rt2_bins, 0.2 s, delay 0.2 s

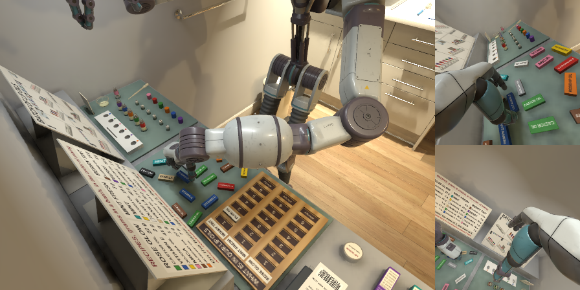R 697 -121 546, 0 0 -100, 100 0 0, 119, tips 21 -13 152, 30 130 154, 6 130 155. L 695 49 53, -1 0 -100, -7 100 0, 45, tips 21 -14 153, 21 -103 155, 8 -55 93. Camera 1001 578 782, -47 -52 -71, -71 70 -4

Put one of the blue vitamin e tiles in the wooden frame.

0 128 128 128 128 128 128 0 128 128 128 128 128 128 128 128 128 128 127 121 128 128 128 159 128 128 128 128 128 128 128 128 128
